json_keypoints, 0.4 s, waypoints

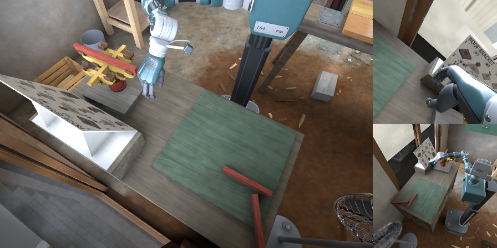R 547 -354 1098, 2 -3 -100, 99 -15 2, 42, tips 15 18 124, 24 75 125, 6 75 125, -10 40 66, -22 39 59. Base. Camera 945 -80 1707, -44 -17 -88, -35 94 0
{"arm": {"points": [544.5, -350.4, 1217.8, 515.9, -349.1, 1097.1, 577.4, -358.1, 1098.5], "thumb": [15.0, 18.0, 124.5], "index": [24.0, 75.0, 124.9], "middle": [6.5, 75.4, 125.0], "ring": [-9.6, 40.5, 66.3], "little": [-21.5, 39.0, 59.3]}, "base": [0.0, 0.0, 0.000]}

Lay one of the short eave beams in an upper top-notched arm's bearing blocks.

{"arm": {"points": [593.1, -215.4, 1176.2, 564.2, -212.3, 1055.7, 625.2, -222.2, 1056.7], "thumb": [15.1, 18.1, 124.5], "index": [24.0, 75.6, 124.8], "middle": [6.4, 74.9, 124.9], "ring": [-9.7, 40.6, 66.3], "little": [-21.2, 39.1, 58.6]}, "base": [0.0, 0.1, 0.000]}
